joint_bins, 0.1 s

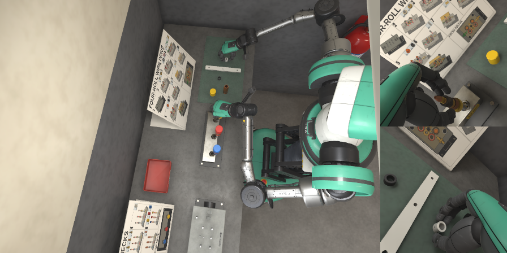R joints 27 91 -50 103 67 -27 27, 451 -462 18, 0 0 -100, 100 0 0, 21, tips 15 28 125, 24 64 125, 7 65 125, -10 40 66, -21 39 59. L joints 67 16 -68 108 35 -91 56, 455 -83 159, 0 0 -100, -94 35 0, 26, tips 15 -25 124, 24 -65 125, 7 -67 125, -10 -40 66, -21 -39 59. Torso joints 280. Base. Camera 493 336 1281, 8 -28 -96, -99 -13 -5

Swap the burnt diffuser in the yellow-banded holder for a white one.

128 128 128 128 128 128 128 33 128 129 128 128 127 128 128 128 128 128 128 128 128 128 128 128 128 128 128 128 128 128 52 128 127 128 128 129 128 128 129 128 128 128 128 128 128 128 128 128 128 128
